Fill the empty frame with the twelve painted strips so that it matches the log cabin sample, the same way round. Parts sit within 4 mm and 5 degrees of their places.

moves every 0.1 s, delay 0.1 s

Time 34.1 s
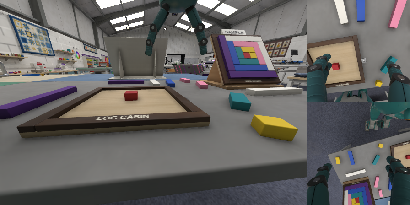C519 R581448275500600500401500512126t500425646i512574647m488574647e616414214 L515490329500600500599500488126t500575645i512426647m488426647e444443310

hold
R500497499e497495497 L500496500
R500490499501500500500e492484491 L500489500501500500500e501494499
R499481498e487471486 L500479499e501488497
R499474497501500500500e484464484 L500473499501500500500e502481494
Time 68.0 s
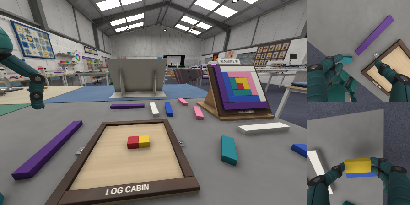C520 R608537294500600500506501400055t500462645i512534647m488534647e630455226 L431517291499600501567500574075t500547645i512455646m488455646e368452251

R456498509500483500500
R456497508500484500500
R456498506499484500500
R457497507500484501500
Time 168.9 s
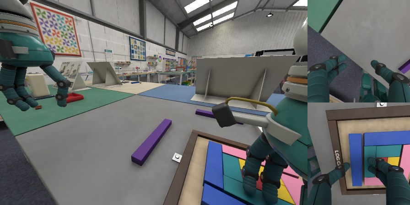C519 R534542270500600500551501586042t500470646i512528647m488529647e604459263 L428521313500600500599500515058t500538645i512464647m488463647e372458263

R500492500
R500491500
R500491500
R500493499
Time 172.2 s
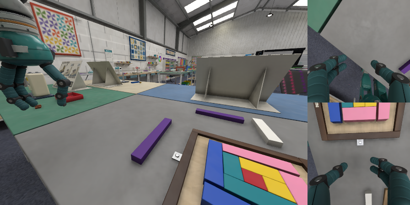C520 R586530260499600500549501587053t500464646i512535647m488535647e634442213 L430519314500600500599500516058t500538645i512464647m488463647e375456263

R542500486
R542499486
R543501484e495514459
R543500484
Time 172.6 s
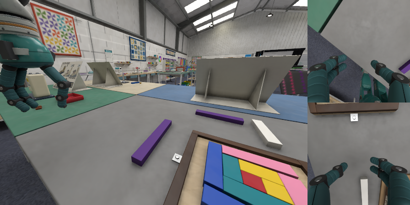C519 R602532250499600500549501587053t500464646i512535647m488535647e631453187 L428521313500600500599500515058t500538645i512464647m488463647e372458263

R543499482
R542498481e491513467
R540501480
R538503481e491499480
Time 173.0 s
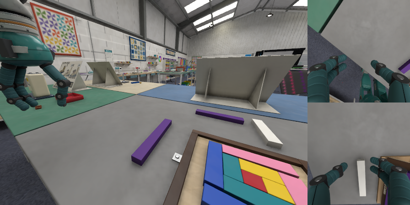C519 R620531242499600500549501587053t500464646i512535647m488535647e627457171 L428520313500600501599499515058t500538645i512464647m488463647e372458263

R536506482
R532508485e495493492
R527511488
R522514490500499499500
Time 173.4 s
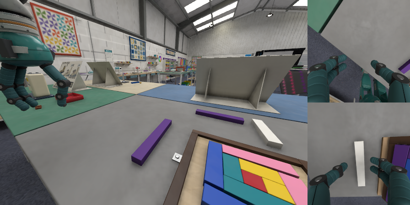C519 R636534234499600500549501587053t500464646i512535647m488535647e624456164 L428520313500600501599499515058t500538645i512464647m488463647e372458263

R516514494e501495503
R511512497
R507509497e501492505
R504505499
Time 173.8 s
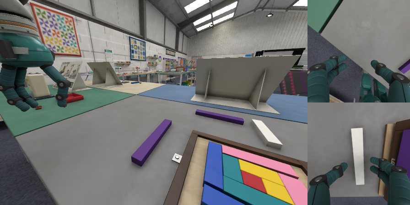C519 R642541232500600500549501587053t500464646i512535647m488535647e624455165 L428521313500600500599500515058t500538645i512464647m488463647e372458263

R501502500
hold
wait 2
R499502500
R499504500
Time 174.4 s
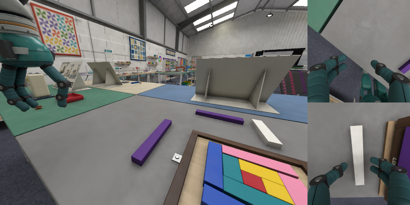C519 R643541232500600500549500587053t500464646i512535647m488535647e625453166 L428521313500600500599500515058t500538645i512464647m488463647e372458263

R499506500
R500506501
R500506500
R499505500
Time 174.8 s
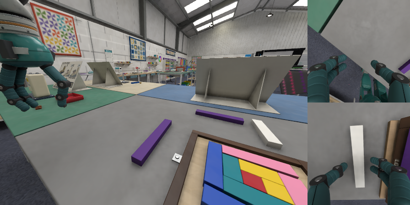C519 R642544232500600500548500587053t500464646i512535647m488535647e625453167 L428521313500600500599500515058t500538645i512464647m488463647e372458263

R499505500
R500505500
R501505500
R500505500
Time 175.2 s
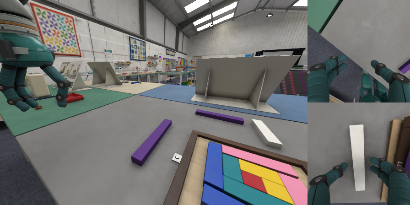C519 R642546232500600500549500587053t500464646i512535647m488535647e625452168 L428521313500600500599500515058t500538645i512464647m488463647e372458263

R500505500
R500504499
Re500496503
R500501500
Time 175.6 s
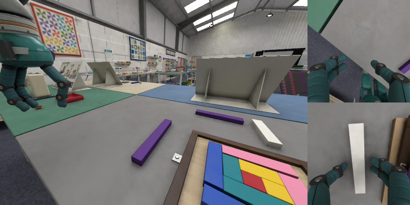C519 R642548232500600500549500587053t500464646i512535647m488535647e626452169 L428521313500600500599500515058t500538645i512464647m488463647e372458263

hold
hold
R500499500t500506500i500495500m500495500
hold
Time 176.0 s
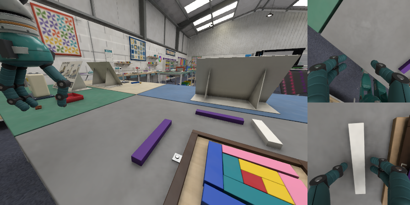C519 R642548232500600500549500587053t500464646i512535647m488535647e626451170 L428521313500600500599500515058t500538645i512464647m488463647e372458263

R500499500i500495500m500495500
Rt500506500i500494500m500495500
Rt500506500i500494500m500495500
Rt500506500i500494500m500495500
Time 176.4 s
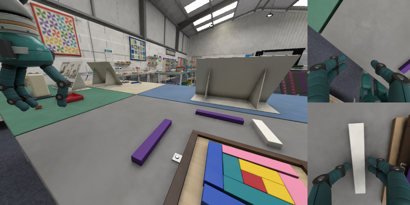C519 R642548232500600500549500587040t500472646i512529647m488529647e626451170 L428521313500600500599500515058t500538645i512464647m488463647e372458263

Rt500506500i500494500m500495500
Rt500506500i500494500m500495500
Rt500506500i500494500m500495500
Rt500501500i500498500m500495500
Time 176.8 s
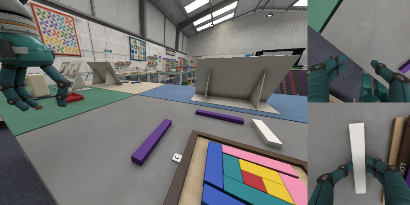C519 R642548232500600500549500587028t500478646i512522647m488523647e626451170 L428521313500600500599500515058t500538645i512464647m488463647e372458263

Rt500502499i500498499m500499500
Rt500507497i500495498m500496498
Rt500512496i500492498m500494498
Rt500513495i500490497m500492497
hold
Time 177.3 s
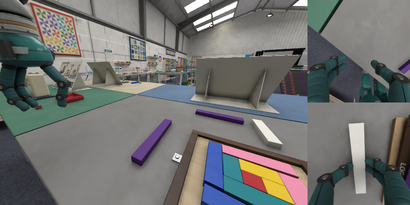C519 R642548232500600500549500587026t500479646i512522647m488522647e626451170 L428521313500600500599500515058t500538645i512464647m488463647e372458263

Rm500491498
Rt500511496
R500498500
R500495500
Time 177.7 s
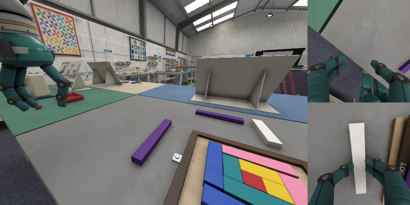C519 R642548232500600500549500587025t500480645i512522647m488522647e626451170 L428521313500600500599500515058t500538645i512464647m488463647e372458263

R500492500
R500489500
R499485500
R496482502
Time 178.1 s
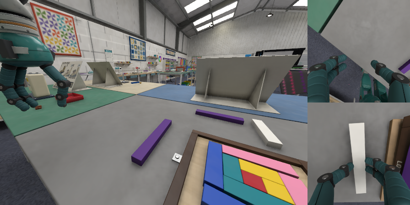C519 R642544232500600500549500587025t500480645i512522647m488522647e625451168 L428521313500600500599500515058t500538645i512464647m488463647e372458263

R489483508
R482486514e502502503
R476490519
R473493522
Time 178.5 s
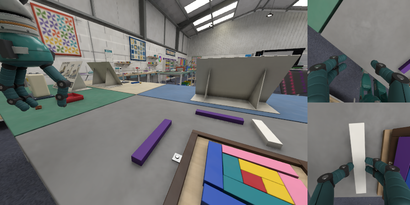C519 R638537235500600500549500587025t500480645i512522647m488522647e625451167 L428521313500600500599500515058t500538645i512464647m488463647e372458263

R471496523
R470497523
R470498523500501501500
R471499523
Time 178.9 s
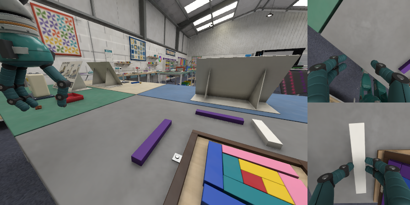C519 R625535245500600499549500587025t500480645i512522647m488522647e628450175 L428521313500600500599500515058t500538645i512464647m488463647e372458263

R470499523
R470498524
R469498524
R470499525501501500500
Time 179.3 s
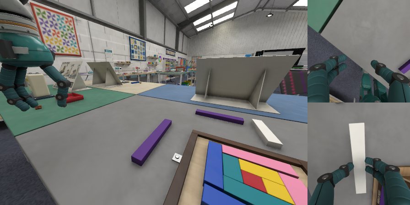C519 R612534255500600499549501587025t500480645i512522647m488522647e631448188 L428521313500600500599500515058t500538645i512464647m488463647e372458263

R470499525
R470499524
R470500524
R470501524500501501500e494495541
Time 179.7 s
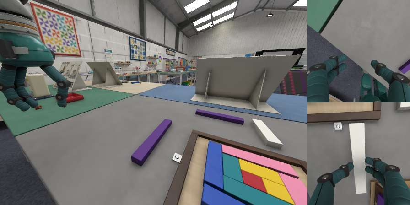C519 R599534266500600500550500587025t500480645i512522647m488522647e631448205 L428521313500600500599500515058t500538645i512464647m488463647e372458263

R470500524
R471498525
R471500524
R470500525
